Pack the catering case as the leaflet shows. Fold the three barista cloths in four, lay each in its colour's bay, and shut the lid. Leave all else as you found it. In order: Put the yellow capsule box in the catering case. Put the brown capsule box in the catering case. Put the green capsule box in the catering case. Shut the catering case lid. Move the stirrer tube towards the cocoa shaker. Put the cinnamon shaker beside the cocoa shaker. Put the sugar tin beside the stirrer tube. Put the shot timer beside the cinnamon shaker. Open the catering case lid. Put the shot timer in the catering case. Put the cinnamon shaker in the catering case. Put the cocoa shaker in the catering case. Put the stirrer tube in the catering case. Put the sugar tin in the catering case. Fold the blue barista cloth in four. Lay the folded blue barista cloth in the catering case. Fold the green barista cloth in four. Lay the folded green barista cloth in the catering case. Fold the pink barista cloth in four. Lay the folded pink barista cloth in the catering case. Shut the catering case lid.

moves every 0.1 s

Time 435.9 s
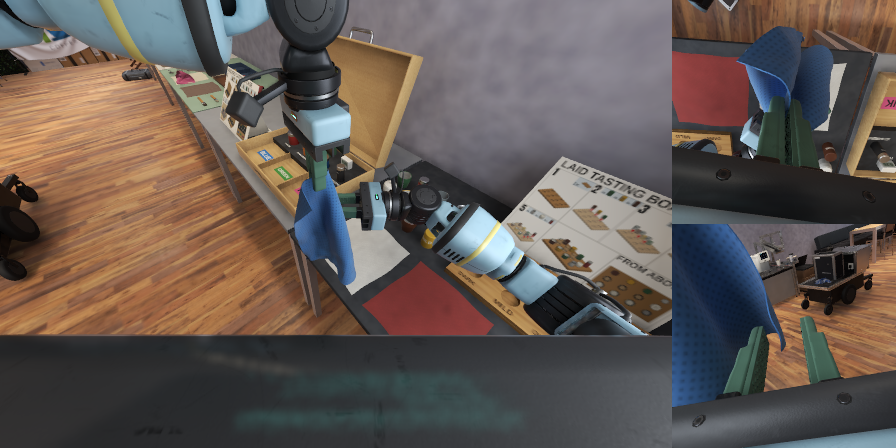C548 R489589342400501500500500600029e596597285 L490560323500600501453499588002e417502298 E500549

R491500500500500500500
hold
R500500500
hold
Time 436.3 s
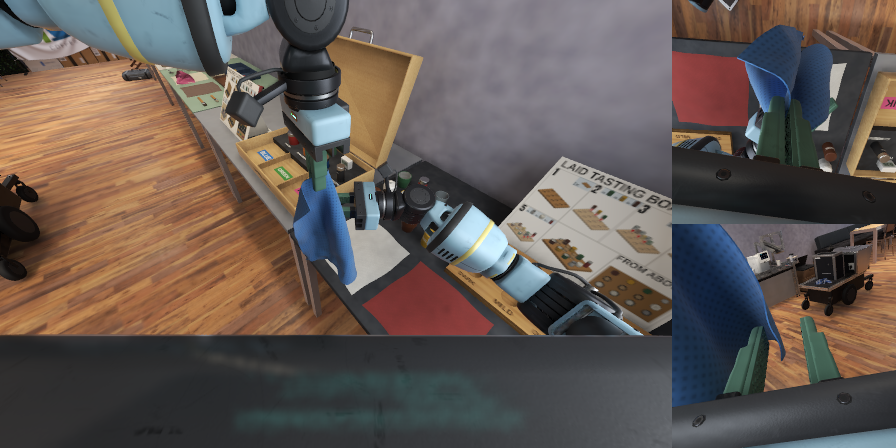C548 R487589342400501500500500600029e594597286 L490560323500600500453499588002e417502298 E500549

R500500500500500500471
hold
hold
hold
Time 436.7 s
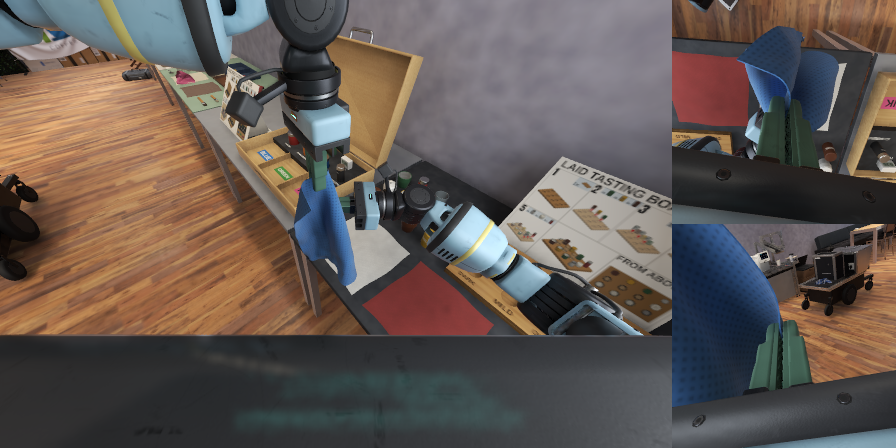C548 R487589342400501500500500600002e594597286 L490560323500600500453500588002e417502298 E500549

hold
hold
hold
hold
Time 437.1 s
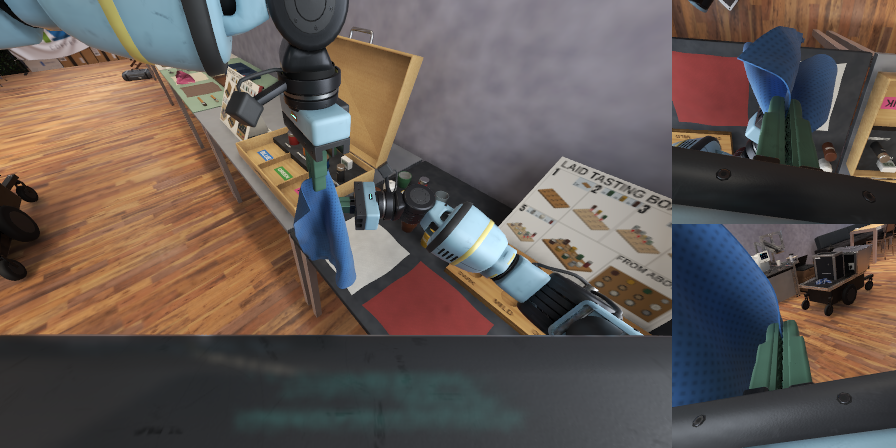C548 R487589342400501500500500600002e594597286 L490560323500600500453500588002e417502298 E500549

hold
hold
hold
hold
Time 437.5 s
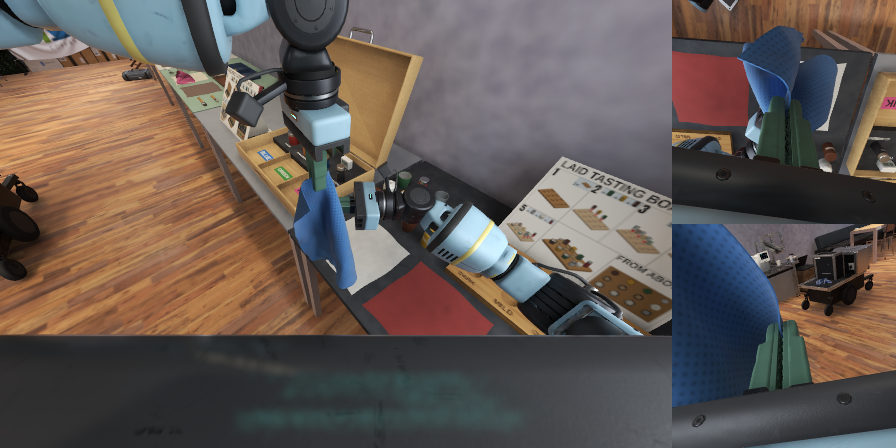C548 R487589342400501500500500600002e594597286 L490560323500600500453500588002e417502298 E500549

hold
hold
hold
hold
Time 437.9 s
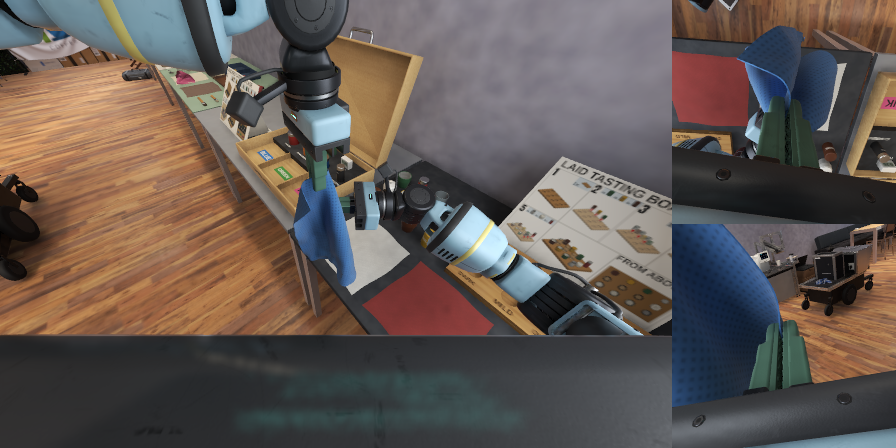C548 R487589342400501500500500600002e594597286 L490560323500600500453500588002e417502298 E500549

hold
hold
R508498502501498493500 L501501501500499500500
R516495504502496487500 L503502503500498499500
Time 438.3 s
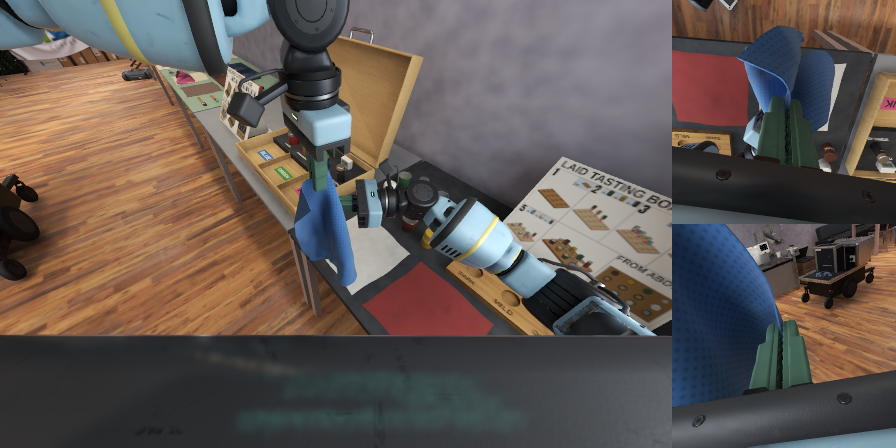C548 R489588342400507499499499600002e596595287 L491561323500600500452500588002e417502298 E500549

R519493505502495485500 L505502504501498499500
R518495505501495485500 L504503503501498499500
R519494506501495484500 L503502503501498499500e503498499
R520495505502495484500 L503502503500498499500
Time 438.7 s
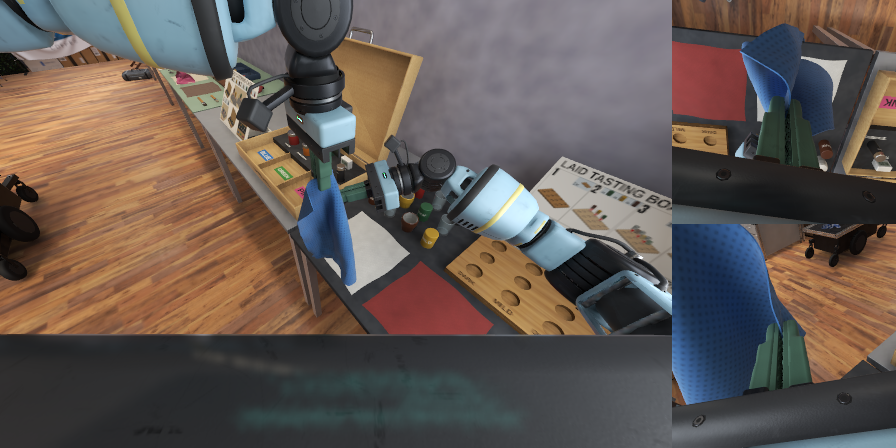C548 R498586345405530492491498600002e601582293 L492562325501600502449499586002e418503299 E500549

R521495506502495484500 L504501503501498499500
R521496505501495485500e505472511 L504503503501498499500
R521493506502496485500 L504502503501498499500
R520493506502496484500 L504502503500498499500
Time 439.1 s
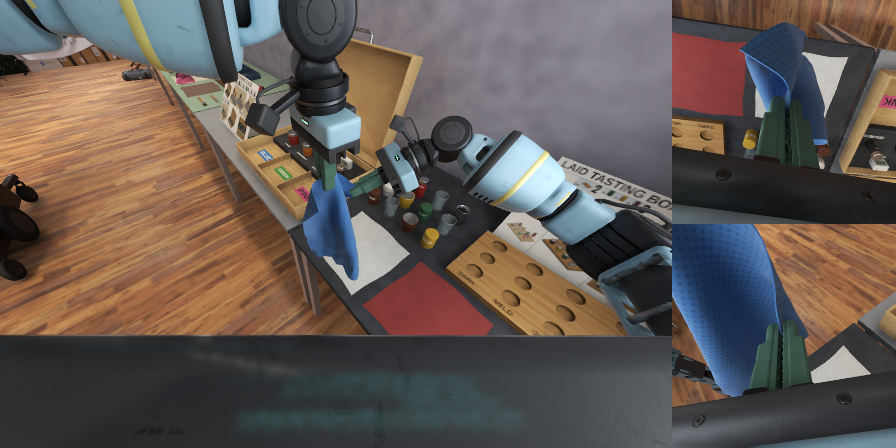C548 R506584347414549487485498599002e603569296 L494563326503600503447499585002e419503299 E500549

R519492506502495485500 L504501503501498499500
R518492507502494486500 L503502503501498499500
R518491507503492487500 L503502503500498499500
R517488506504489489500 L503502504500498498500
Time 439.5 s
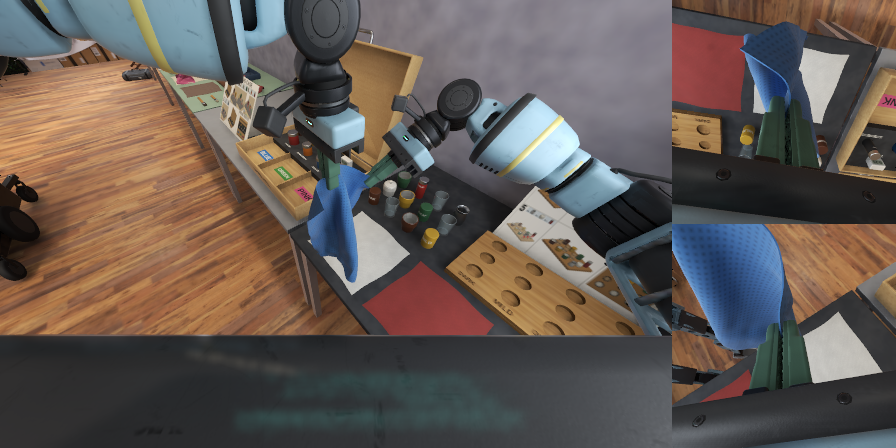C548 R514580350428567482475499597002e601559301 L495563327504600503444500583002e420504300 E500549

R515486506505488490500 L504502504501498498500
R515485507505488490500 L503502504501497499500
R515484506505488489500 L503502503
R516484506505489490500 L503502503501498499500
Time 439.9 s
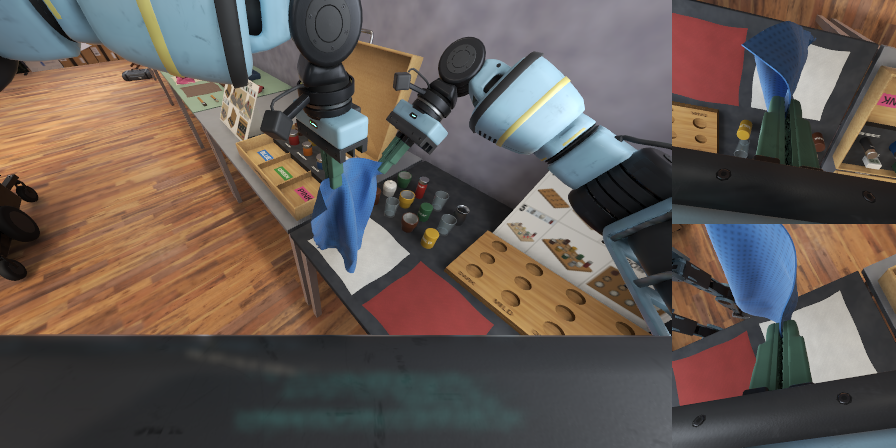C548 R521574352443578476458497591002e595550305 L497564329506600504441500581002e421504300 E500549

R516485506505489490500 L504502503501498499500
R515485506504488490500 L504502503501498499500e503498499
R514485506505488489500 L504502503501498499500
R514486506505489490500 L503502502500498499500
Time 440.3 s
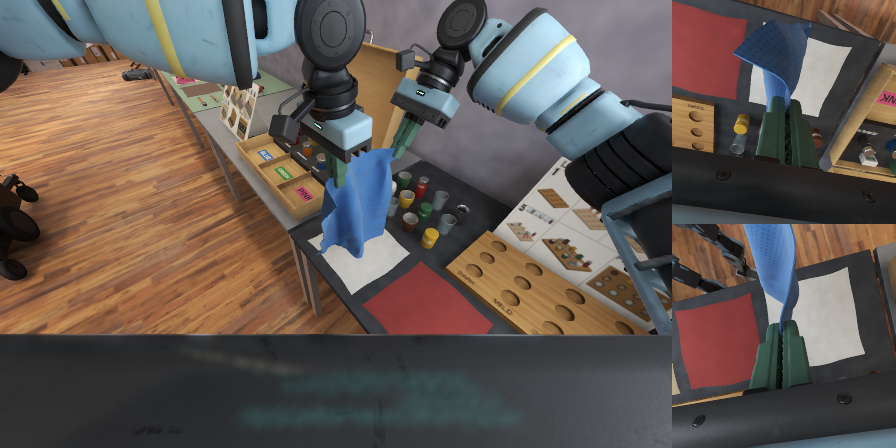C548 R529566356462589473440499580002e589541307 L499565331507600506439500579002e422504300 E500549

R508492504503493494500 L501502501500498499500
hold
R501500500
L501500500
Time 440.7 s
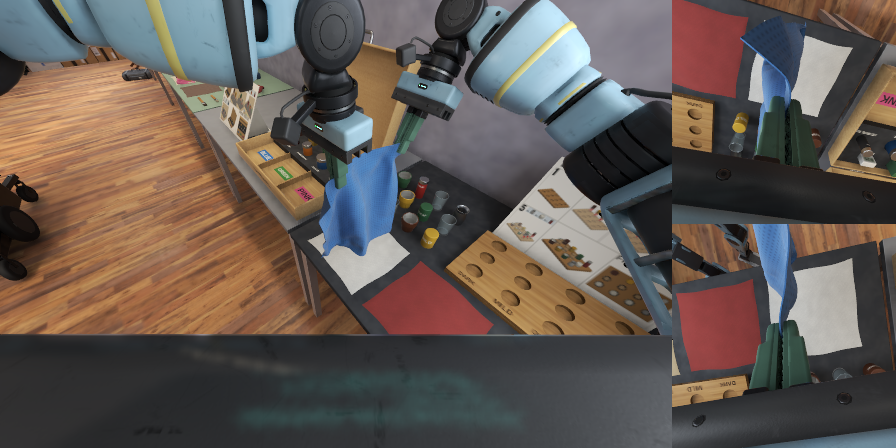C548 R530565356466590473437500578002e586538308 L499566331508599506437500578002e422504300 E500549

hold
L500500500
hold
hold
